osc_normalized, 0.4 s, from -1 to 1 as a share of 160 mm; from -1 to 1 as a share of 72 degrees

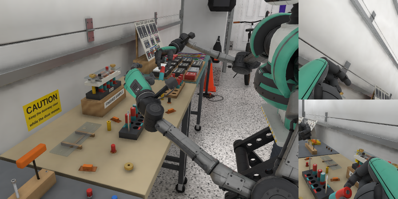R 491 -246 1028, -4 65 -76, 76 51 40, 6, tips 15 31 124, 16 60 125, 7 45 63, -10 42 56, -22 41 51. L 489 42 1089, 0 -100 0, -82 0 -57, 21, tips 15 -22 124, 15 -72 126, 7 -43 74, -10 -41 66, -22 -39 59. Base. Camera 278 766 1298, 24 -89 -38, -96 -27 0

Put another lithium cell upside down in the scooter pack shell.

[-0.003, 0.367, 0.122, 0.220, 0.021, -0.016, 1.00, 0.000, 0.000, 0.000, 0.000, 0.000, 0.000, 0.000, 0.000, 0.000, 0.000, 0.000, 0.000, 0.000, 0.000, 0.000, 0.000, 0.000, 0.000, 0.000, 0.000, 0.000, 0.56, 0.000, 0.000, 0.000, 0.000, 0.000, 0.000, 0.000, 0.000, 0.000, 0.000, 0.000, 0.000, 0.000, 0.000, 0.000, 0.000, 0.000, 0.000]
